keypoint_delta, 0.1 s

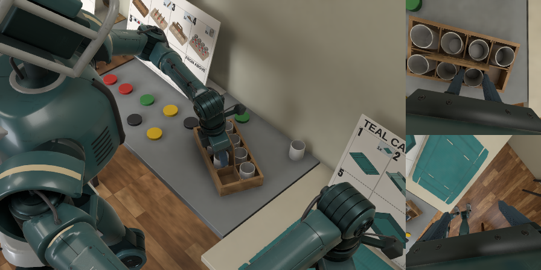R 201 781 399, 0 100 0, 8 0 -100, 110. L 59 1061 922, 18 98 6, 32 0 -95, 40. Base. Camera 1124, 1 73 69, 100 -1 0

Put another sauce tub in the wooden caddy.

L500506500499500504501500496 B500500500
